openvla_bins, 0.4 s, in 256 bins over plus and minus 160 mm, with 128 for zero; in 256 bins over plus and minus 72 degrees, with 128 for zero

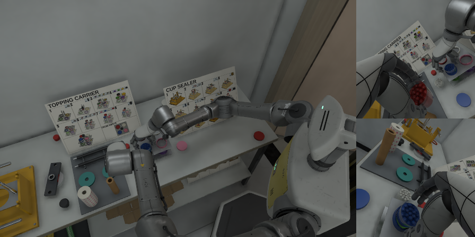R -167 134 1246, 1 59 81, -99 14 -9, 61, tips 12 11 134, 26 88 136, 7 88 136, -11 45 64. L -207 167 969, 0 59 81, 41 74 -54, 44, tips 14 -20 134, 26 -80 136, 7 -80 136, -11 -47 60. Base. Camera 1203, -1 -59 -81

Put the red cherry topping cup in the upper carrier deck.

137 88 112 128 128 128 154 128 129 128 128 128 128 128 128 128 128 128 130 129 108 164 128 127 125 73 128 128 128 128 128 128 128 128 128 128 128 128 128 128 128
